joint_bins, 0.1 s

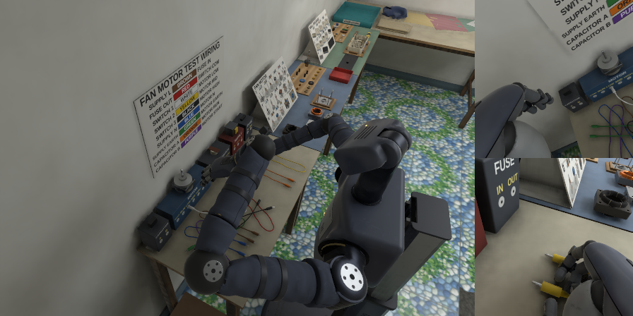R joints 49 67 -85 87 -153 70 -26, 506 -554 -3, 42 -7 -90, -16 -99 0, 13, tips 17 27 106, 18 67 108, 7 44 74, -10 40 66, -21 40 59. L joints 112 28 -72 116 83 -105 85, 438 51 447, 0 0 -100, -100 0 0, 96, tips 15 12 123, 21 -106 124, 4 -106 125, -13 -107 122, -28 -104 102. Torso joints 731. Camera 187 613 1166, 25 -66 -70, -93 -37 1

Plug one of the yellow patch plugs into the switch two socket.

128 128 128 128 128 128 128 33 128 129 128 128 127 128 128 128 128 128 128 128 128 128 128 128 128 128 128 128 128 128 255 128 128 128 128 128 128 128 128 128 128 128 128 128 128 128 128
